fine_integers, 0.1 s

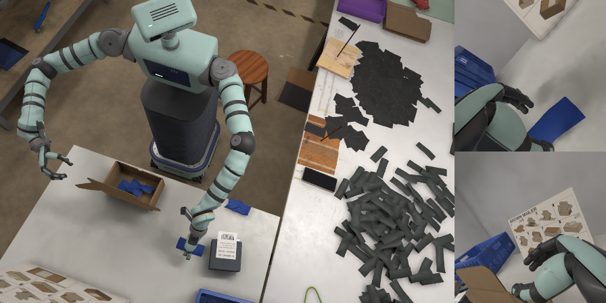R 620 -180 998, -3 97 -25, 100 3 -1, 31, tips 13 17 104, 18 61 105, 4 61 105. L 702 310 794, -1 -1 -100, -100 0 1, 57, tips 12 -5 104, 18 -74 105, 3 -74 106. Base. Camera 819 379 1992, -42 -4 -91, -30 95 10
61988,-17969,99795,-13669,-14008,-10565,3070,1276,1748,10435,1767,6071,10506,354,6084,10549,70215,31036,79405,22116,-22105,-76,5678,1220,-453,10446,1774,-7392,10533,318,-7390,10553,0,0,0

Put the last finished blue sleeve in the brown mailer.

61992,-17950,99814,-13652,-14013,-10571,3068,1292,1798,10454,1769,6114,10509,352,6075,10505,70678,31208,79288,22280,-22144,-30,5787,1230,-353,10442,1771,-7443,10530,323,-7448,10553,-1,-5,0
